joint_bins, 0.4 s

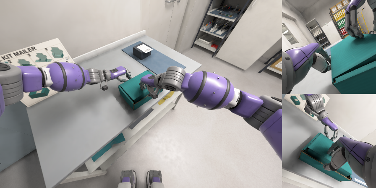R joints 67 40 -70 114 36 -59 36, 462 -27 927, 7 5 -100, 79 61 9, 37, tips 16 21 125, 21 72 125, 4 73 125, -13 72 121. L joints 93 38 -116 73 37 18 49, 585 83 889, 23 -42 -88, -58 66 -47, 3, tips 15 -37 124, 21 -56 125, 4 -56 125, -12 -57 121. Torso joints 491. Base. Head 0 54. Camera 126 0 1373, 58 0 -81, 0 -100 0

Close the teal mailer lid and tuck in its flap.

128 125 126 123 131 126 126 96 128 128 128 128 128 128 128 127 128 128 128 128 128 128 128 128 128 128 128 9 128 128 128 128 128 128 128 128 128 128 128 128 128 128 128 128 128 128
